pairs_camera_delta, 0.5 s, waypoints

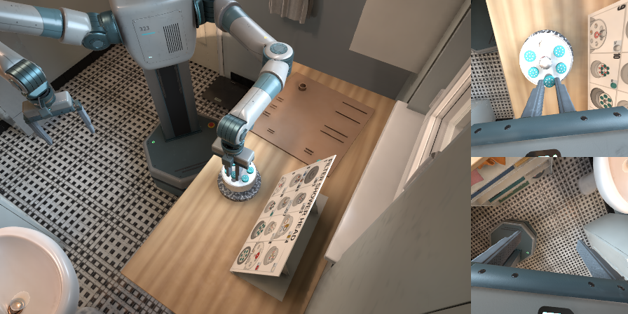R -559 -75 1058, 1 54 84, -94 30 -18, 128. L -6 62 1101, 1 54 84, 88 40 -27, 24. Base. Camera 1088, -1 -55 -84

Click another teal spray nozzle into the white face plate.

R: position x=+1 y=-1 z=+0 rotation rx=-0.1 ry=+0.0 rz=+0.0 | L: position x=-2 y=+8 z=+9 rotation rx=-0.4 ry=-0.4 rz=+0.0 grip=-10 | base forward=+0 left=+0 turn_left=+0.0
